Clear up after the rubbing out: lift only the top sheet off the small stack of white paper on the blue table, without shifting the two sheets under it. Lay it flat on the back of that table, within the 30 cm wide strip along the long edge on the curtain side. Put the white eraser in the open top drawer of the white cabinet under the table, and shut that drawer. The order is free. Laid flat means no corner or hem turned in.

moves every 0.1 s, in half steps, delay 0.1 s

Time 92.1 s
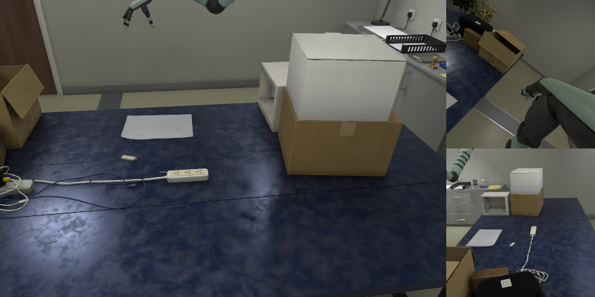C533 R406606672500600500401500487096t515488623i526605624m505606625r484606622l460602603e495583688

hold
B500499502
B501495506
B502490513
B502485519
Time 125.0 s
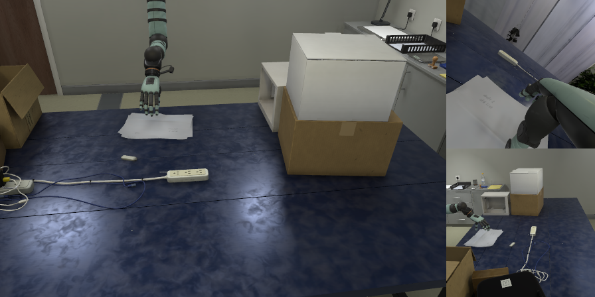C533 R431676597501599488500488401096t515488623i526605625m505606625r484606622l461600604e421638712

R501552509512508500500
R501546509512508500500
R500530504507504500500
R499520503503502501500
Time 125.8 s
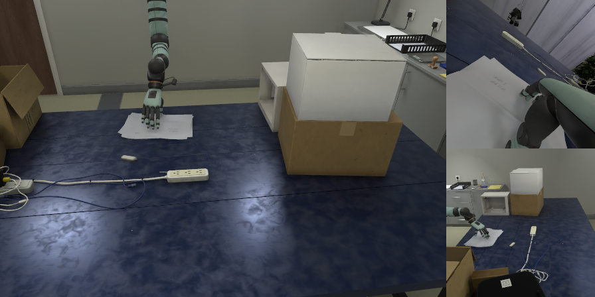C533 R431691600500600499492499400096t515488623i526605625m505606625r484606622l461600604e422638710

R500504500
hold
hold
R500504504t500506502i500496501m500496500r500497500l500498501
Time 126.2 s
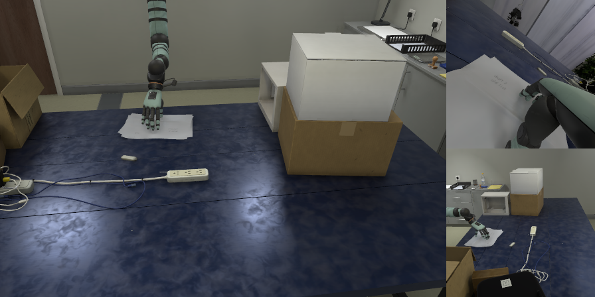C533 R431692600500600499492499400096t515487623i526605625m505606625r484606622l461600604e422638710

R501504506t500507502i499495501m500495500r500495500l501497502
R501502506t500508501l501496502
R501502509t500504501m500494500r500496500l501497502
R501504509t500505500i500501499m500495500r500496500
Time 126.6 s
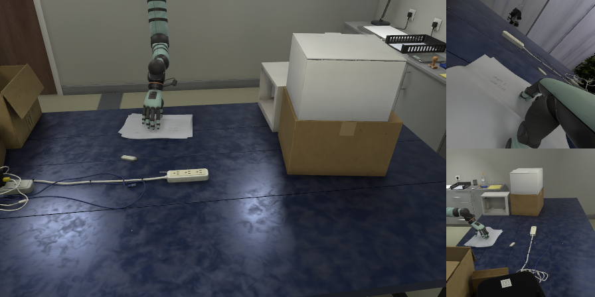C533 R431692601500600498492498400094t515492624i525598627m505603625r484602622l461597606e422638711

R501504509500500500500t500506500i500500499m500495500r500495500l501496502
R501504509t500505500i500497498m500494500r500496500
R502504511t500506500i500495498m500495500r500495500
Rt500504501i501505499m500499500r500498500l500501500
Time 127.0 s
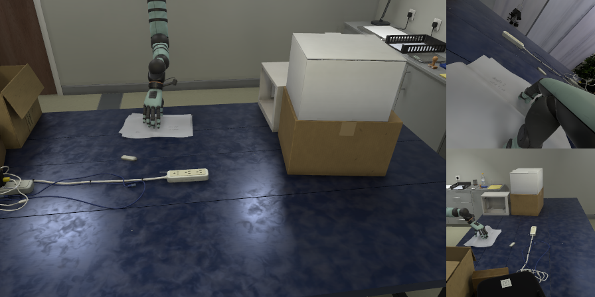C533 R431692602500600498492498400085t515497624i525597627m505597625r485596622l462592608e422638713

R500504504t501511501i500503500m500497500r500496500l500499500
Rt501515501i500499501m500495501r500496500l501498501
Ri500493500m500494500
hold
